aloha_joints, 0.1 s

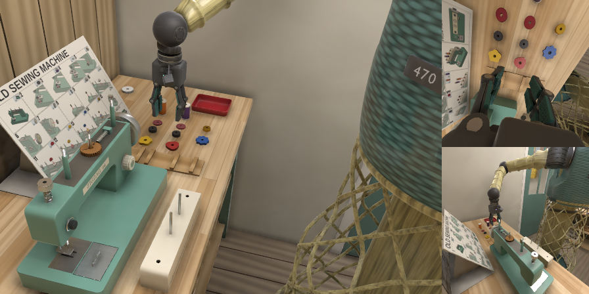R joints 98 117 50 125 66 65 -36, 293 -627 135, 1 0 -100, -77 64 -1, 54. Torso joints 843. Base. Camera 634 266 694, -41 -70 -58, -89 45 9
[1.709, 2.041, 0.869, 2.173, 1.160, 1.133, -0.633, 0.48, 0.843, 0.000, 0.000, 0.000]

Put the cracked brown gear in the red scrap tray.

[1.711, 2.031, 0.966, 2.206, 1.222, 1.229, -0.624, 0.52, 0.840, 0.000, 0.000, 0.000]
